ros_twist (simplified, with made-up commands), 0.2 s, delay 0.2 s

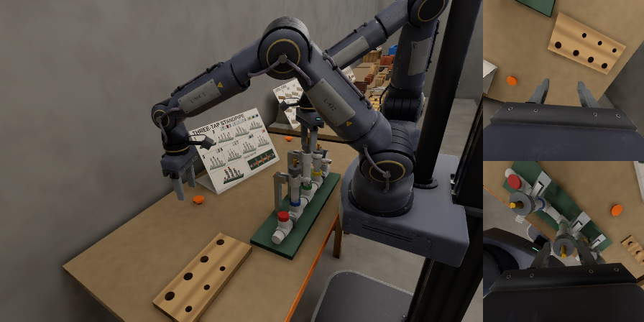R 304 42 264, 0 0 -100, 73 -68 0, 51. L 522 419 241, 0 -1 -100, -30 95 -1, 56. Base. Camera 19 824 628, 53 -72 -45, -83 -55 -9

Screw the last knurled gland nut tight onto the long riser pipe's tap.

right_twist: {linear: {x: 0.003, y: 0.001, z: 0.001}, angular: {x: 0.00, y: 0.00, z: 2.06}}
right_gripper: {position: 0.051}
left_twist: {linear: {x: 0.000, y: 0.000, z: 0.000}, angular: {x: 0.00, y: 0.00, z: 0.00}}
left_gripper: {position: 0.056}
cmd_vel: {linear: {x: 0.000, y: 0.000}, angular: {z: 0.00}}
